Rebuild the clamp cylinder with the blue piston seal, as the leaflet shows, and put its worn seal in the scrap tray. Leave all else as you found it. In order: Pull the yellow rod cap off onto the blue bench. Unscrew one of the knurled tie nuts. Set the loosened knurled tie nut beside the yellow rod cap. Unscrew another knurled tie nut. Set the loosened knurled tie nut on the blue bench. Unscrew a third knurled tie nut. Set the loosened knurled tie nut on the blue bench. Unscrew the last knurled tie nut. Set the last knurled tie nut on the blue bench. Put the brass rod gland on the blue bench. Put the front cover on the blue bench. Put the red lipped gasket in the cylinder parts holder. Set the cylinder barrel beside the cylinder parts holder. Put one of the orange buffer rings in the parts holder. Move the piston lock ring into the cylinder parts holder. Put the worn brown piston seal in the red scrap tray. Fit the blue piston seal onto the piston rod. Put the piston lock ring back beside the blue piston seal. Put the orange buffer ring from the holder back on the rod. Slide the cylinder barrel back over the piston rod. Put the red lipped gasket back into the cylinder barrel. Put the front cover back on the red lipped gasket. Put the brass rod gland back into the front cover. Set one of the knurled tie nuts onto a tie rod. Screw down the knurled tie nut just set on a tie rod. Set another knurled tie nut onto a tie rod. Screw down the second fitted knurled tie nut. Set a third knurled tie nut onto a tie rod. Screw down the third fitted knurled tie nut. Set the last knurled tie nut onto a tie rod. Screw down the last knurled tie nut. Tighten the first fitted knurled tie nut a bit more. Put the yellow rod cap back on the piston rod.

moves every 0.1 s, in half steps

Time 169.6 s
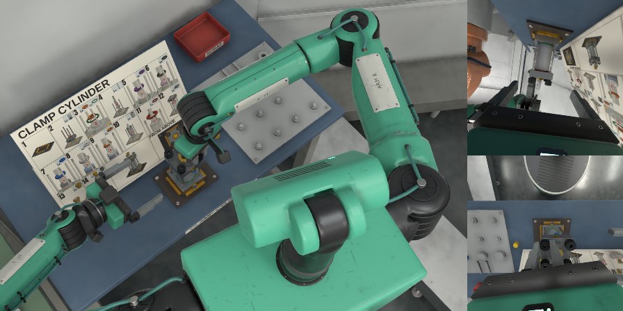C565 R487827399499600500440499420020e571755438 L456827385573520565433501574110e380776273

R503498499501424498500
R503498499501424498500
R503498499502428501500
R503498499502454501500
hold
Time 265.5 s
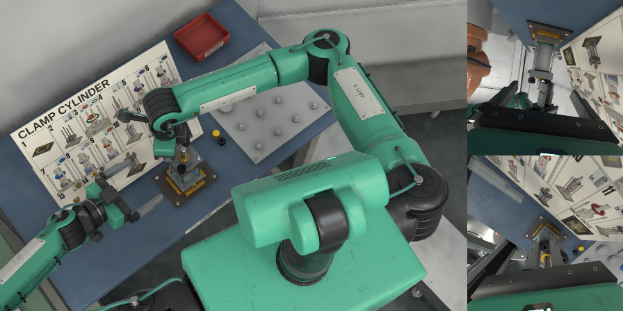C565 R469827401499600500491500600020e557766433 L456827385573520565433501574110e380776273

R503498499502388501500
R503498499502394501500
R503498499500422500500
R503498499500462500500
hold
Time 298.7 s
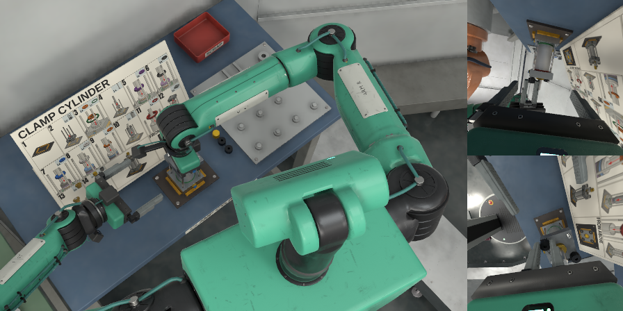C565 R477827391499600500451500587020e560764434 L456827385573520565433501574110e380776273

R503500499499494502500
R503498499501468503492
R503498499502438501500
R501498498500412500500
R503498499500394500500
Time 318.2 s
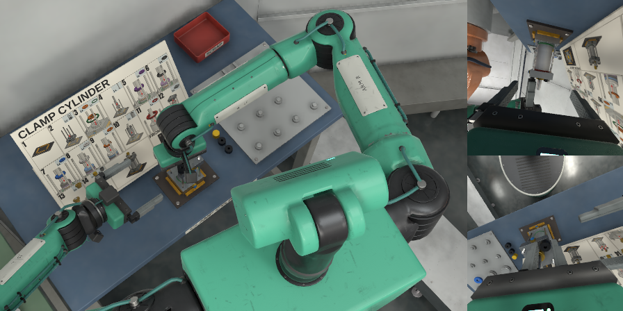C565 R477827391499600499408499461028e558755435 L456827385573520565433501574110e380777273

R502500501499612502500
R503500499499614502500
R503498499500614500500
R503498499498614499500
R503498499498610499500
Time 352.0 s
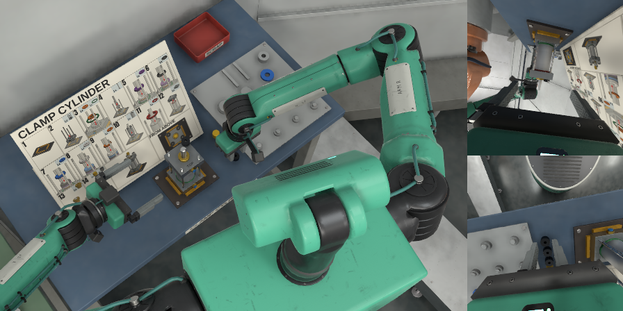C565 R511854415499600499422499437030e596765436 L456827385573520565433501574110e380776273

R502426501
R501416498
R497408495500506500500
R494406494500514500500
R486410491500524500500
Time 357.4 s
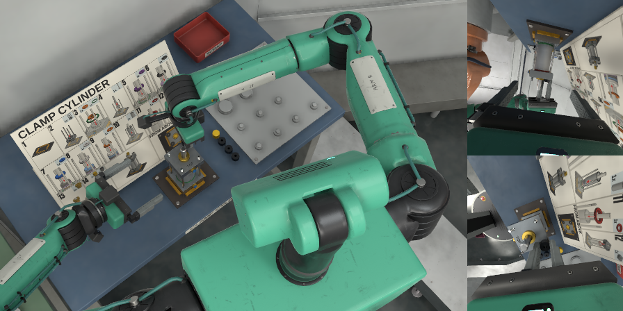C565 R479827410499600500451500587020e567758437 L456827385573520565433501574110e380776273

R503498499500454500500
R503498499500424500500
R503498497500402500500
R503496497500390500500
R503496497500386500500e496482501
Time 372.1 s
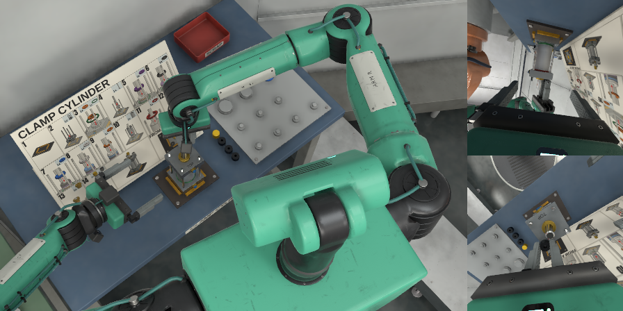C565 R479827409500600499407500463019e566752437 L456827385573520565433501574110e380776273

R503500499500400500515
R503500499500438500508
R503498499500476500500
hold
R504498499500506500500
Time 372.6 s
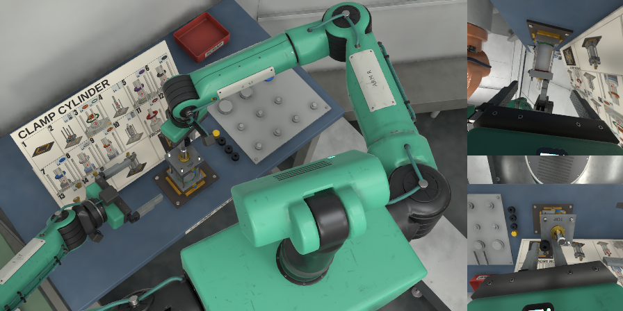C565 R479827409500600499435500424027e566751437 L456827385573520565433501574110e380776273

R504498501500532500500e498500499
R502498501500562500500e498502499
R500498500500588500500e500506500
R503500499500606500500
R503498499502614501500
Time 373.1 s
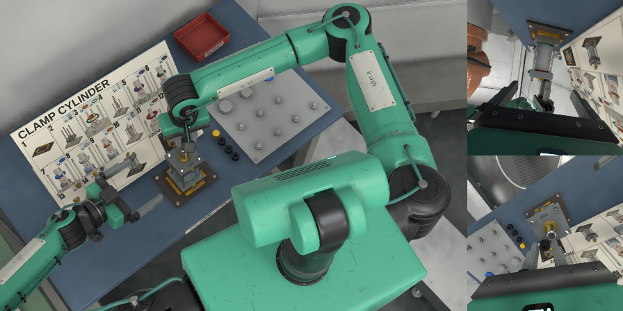C565 R479827410500600499403500475027e566752437 L456827385573520565433501574110e380776273

R503498499502614501500
R503500499500614500500
R503500499499614502500
R503500499499610502500
R504498499500600500500
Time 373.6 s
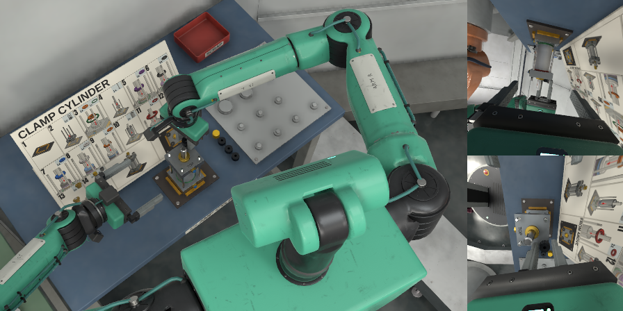C565 R479827410499600499429500570027e567756437 L456827385573520565433501574110e380776273

R505498497500562500500
R503500497500524500500
hold
R503498499502500501486
R503498499
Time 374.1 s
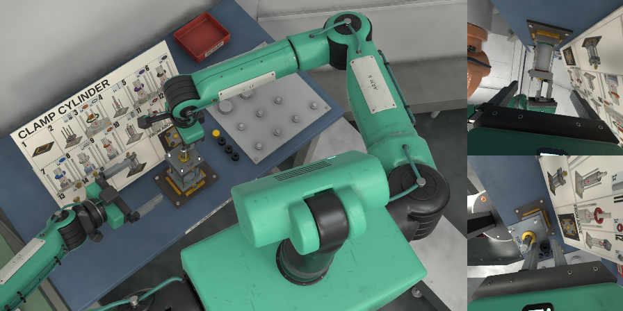C565 R479827410499600500451500587021e567757437 L456827385573520565433501574110e380776273

hold
hold
R503498499500494500500
R503498499500468500492
R503496499500438500500
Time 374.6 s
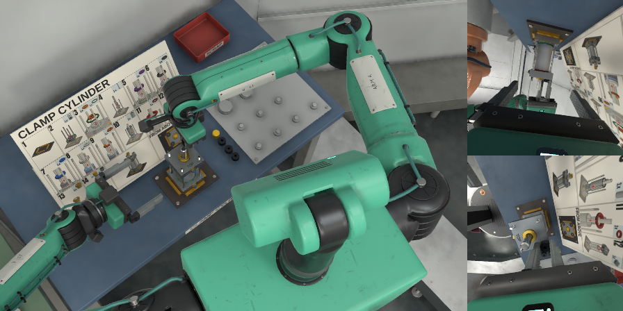C565 R479827410499600500438499579019e567757437 L456827385573520565433501574110e380776273

R504496499500412500500
R503496499500394500500e495480503
R503496499500388500500e493480502
R503496499500386500500e496484501
R503496499500386500500e496486501
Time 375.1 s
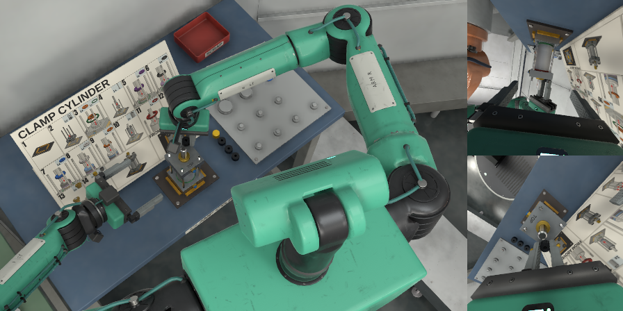C565 R479827409499600499400499493019e567753437 L456827385573520565433501574110e380776273

R504498499500386500500
R504498499500390500500
R504498499500400500500
R504498499500436500500
hold
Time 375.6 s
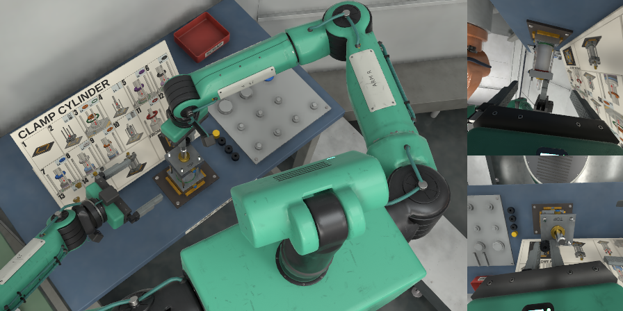C565 R479827409500600499435499424019e566750437 L456827385573520565433501574110e380776273

hold
hold
R503498499500500500514
R503498499500500500508
hold
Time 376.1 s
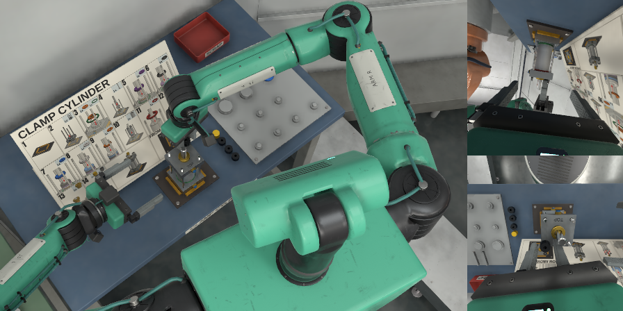C565 R479827409500600499435499424027e566750437 L456827385573520565433501574110e380776273

hold
R503498499500516500500
R503498499500546500500
R503500499500576500500
R502500501500600500500
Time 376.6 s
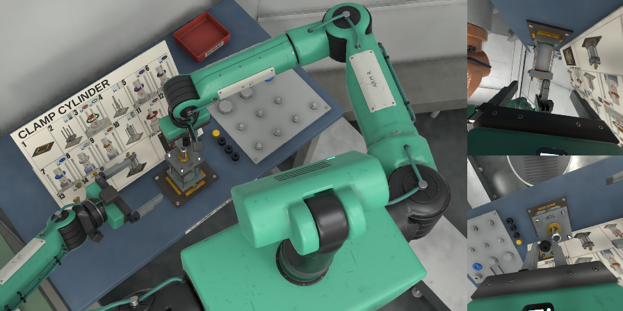C565 R479827409500600499410500455027e566751437 L456827385573520565433501574110e380776273

R502498501500610500500
R502498501500614500500
R503498499502614501500e501510498
R503498499502614501500e501508498
R503498497499612502500e503512499
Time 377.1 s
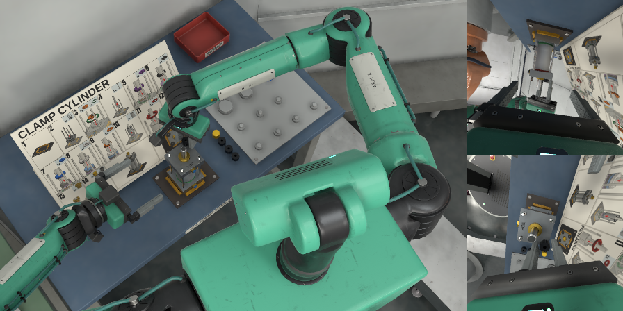C565 R479827410500600500416500555027e567754437 L456827385573520565433501574110e380776273

R505500497499608502500
R504498499500584500500
R503498499500542500500
hold
hold
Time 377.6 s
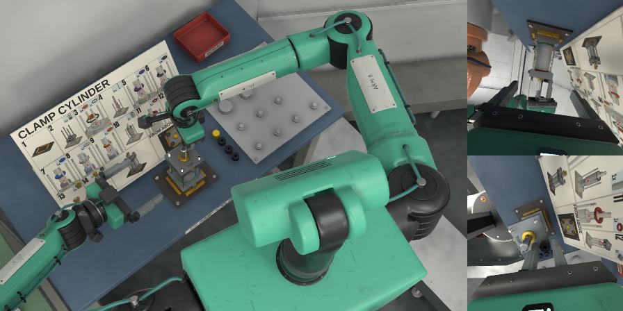C565 R479827410499600500451500587027e567757437 L456827385573520565433501574110e380776273

R503498499500500500486
hold
hold
hold
R503498499500482500500
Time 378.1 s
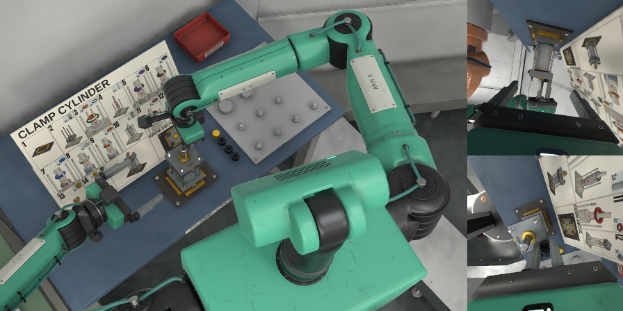C565 R479827410499600500451500587019e567757437 L456827385573520565433501574110e380776273

R503498499500452500492
R503498499500424500500
R503498499500402500500
R503496499500390500500
R503496499500386500500
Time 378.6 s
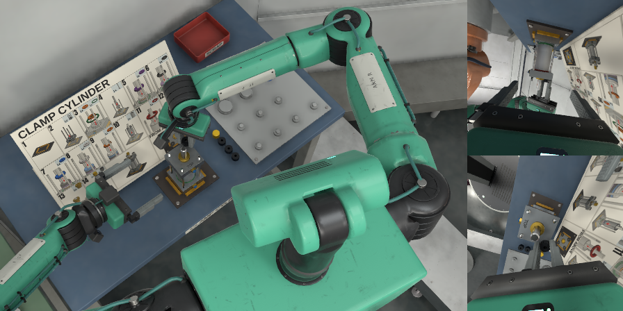C565 R479827410500600499403500525019e567754437 L456827385573520565433501574110e380776273

R503496499500386500500
R503496499500386500500
R503496499500386500500e496484501
R503496497500390500500e496482501
R503496497500418500514
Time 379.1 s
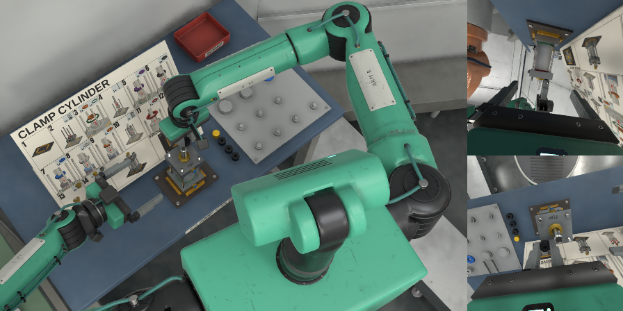C565 R479827409500600499427500431019e566750437 L456827385573520565433501574110e380776273

R503496497500458500508
hold
hold
R504500501500518500500
R502500501500548500500
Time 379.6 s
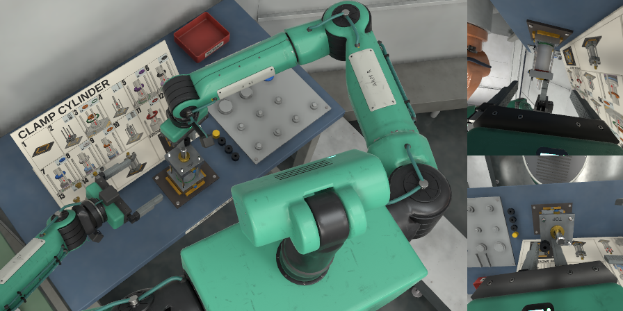C565 R479827409501600499428500430027e566750437 L456827385573520565433501574110e380776273

R503500499500576500500
R503500499499598502500
R503498499499610502500
R504498499500614500500
R504498499500614500500e500510500
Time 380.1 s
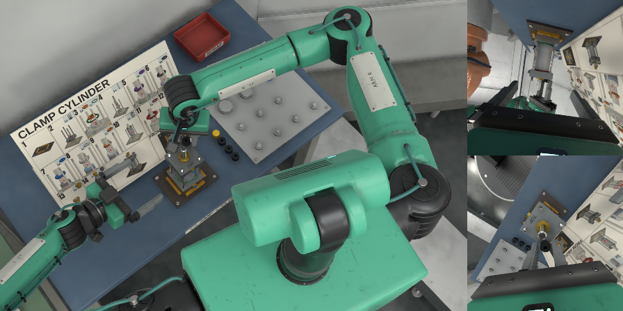C565 R479827409500600499401500516027e567753437 L456827385573520565433501574110e380776273

R503498499500614500500
R503498499500612500500
R503496499500610500500
R503500499500584500500
R502498501502540501500
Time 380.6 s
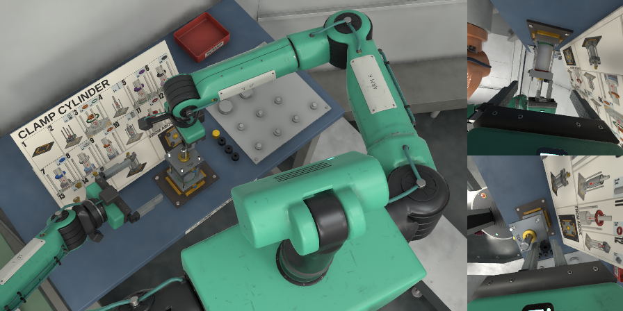C565 R479827410499600500450500587027e567757437 L456827385573520565433501574110e380776273

R502498501502510501500
R503498499
R503498499500500500486
hold
hold
hold
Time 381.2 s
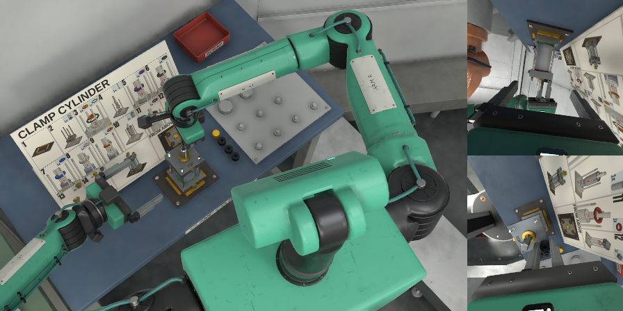C565 R479827410499600500451500587020e567757437 L456827385573520565433501574110e380777273

R503498499500484500500
R503498499500454500492
R503498499500422500500
R503498499500400500500
R503498499500390500500
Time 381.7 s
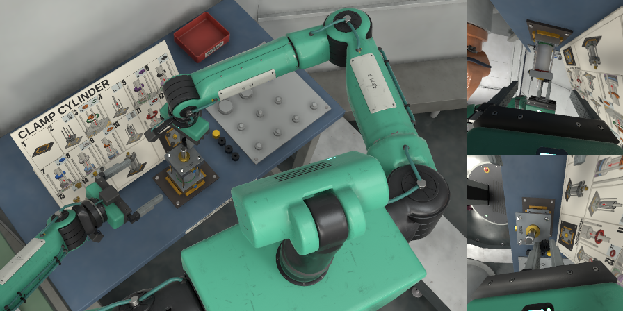C565 R479827410499600500415500553019e567755437 L456827385573520565433501574110e380777273

R503498499500386500500
R503498499500386500500e494482500
R503498499500386500500
R503498499500388500500
R503498499500392500500
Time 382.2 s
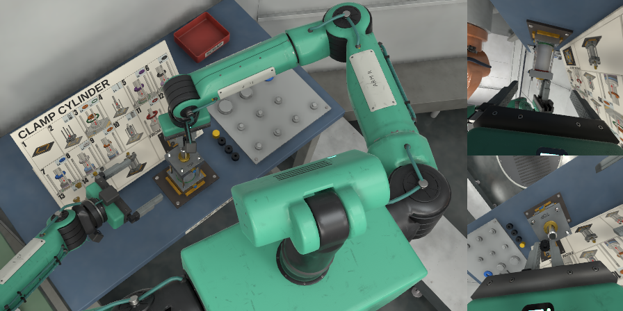C565 R479827409500600500411500454019e566751437 L456827385573520565433501574110e380776273

R503498499500418500500
R504498499500458500500
hold
hold
R504498499500500500515
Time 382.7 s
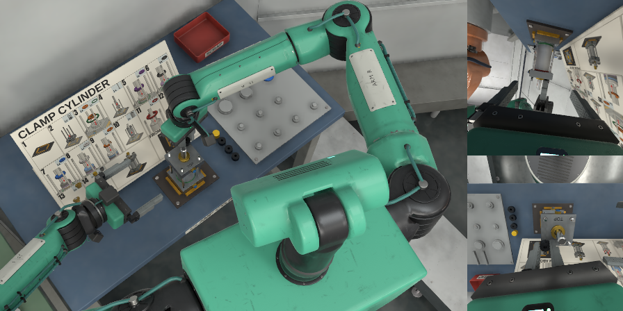C565 R479827409500600500435500424019e566750437 L456827385573520565433501574110e380776273

R504498499500500500508
hold
hold
R501498498500506500500
R501498498500532500500
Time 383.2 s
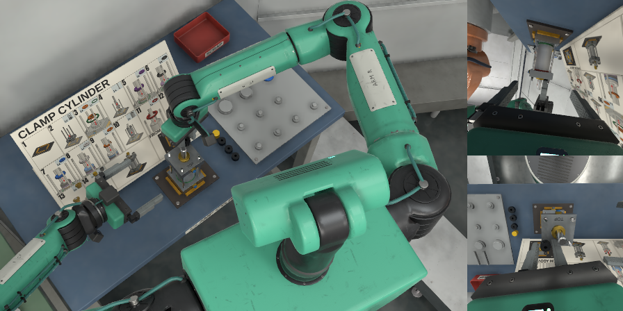C565 R479827409500600500434500425027e566750437 L456827385573520565433501574110e380776273

R503498499500562500500
R503500499500588500500
R503500497500604500500
R503500499499612502500
R503498499499616502500e503510499
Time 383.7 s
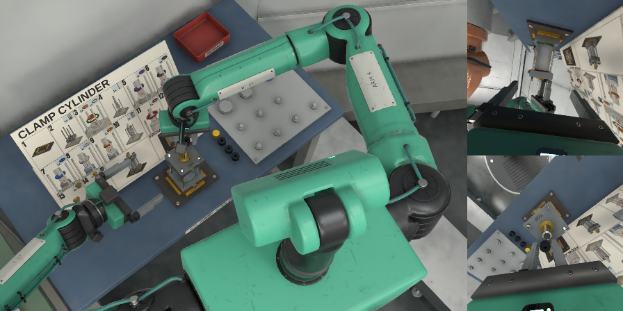C565 R479827409500600499400500495027e567753437 L456827385573520565433501574110e380776273

R503498499500616500500
R503498499500614500500
R503500499500610500500
R503498499500600500500
R503498499500562500500
